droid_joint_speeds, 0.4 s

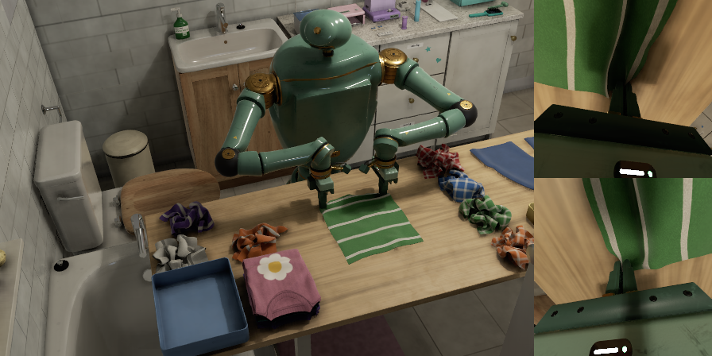R joints 83 38 -89 127 103 -110 34, 397 -125 13, 7 0 -100, 100 0 7, 3. L joints 87 31 -92 119 107 -107 33, 409 89 14, 2 -1 -100, -100 0 -2, 2. Torso joints 236. Base. Camera 1736 -585 1243, -77 16 -62, 26 96 -7

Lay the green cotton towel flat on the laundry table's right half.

[0.08, 0.00, 0.01, 0.05, 0.08, -0.03, 0.05, 0.97, 0.08, 0.00, -0.01, 0.08, 0.04, -0.03, 0.09, 0.97, 0.000, 0.000, 0.000, 0.000]
